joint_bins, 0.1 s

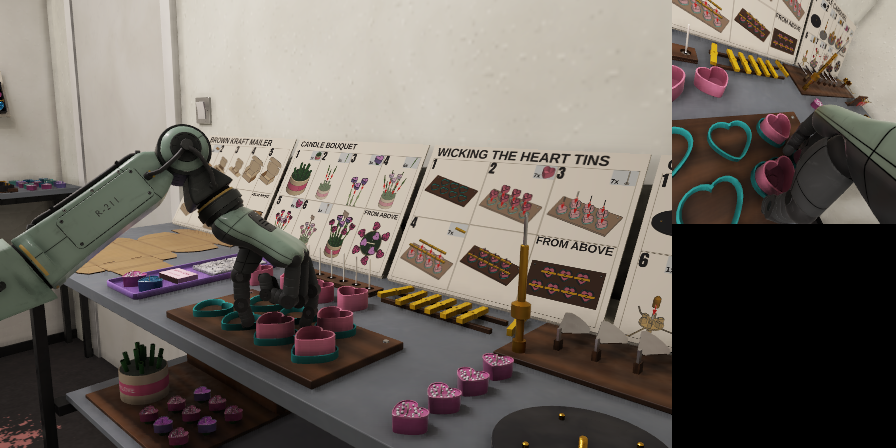R joints 5 -8 130 -26 -94 38, 462 -111 45, -1 0 -100, 62 -78 0, 42, tips 19 14 148, 19 98 150, 8 52 87, -13 49 77. Torso joints 670. Base. Camera -26 -736 329, 68 71 -19, 72 -70 0

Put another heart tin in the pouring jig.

128 128 128 128 128 128 94 128 128 128 128 128 128 128 128 128 128 128 129 128 128 128 128
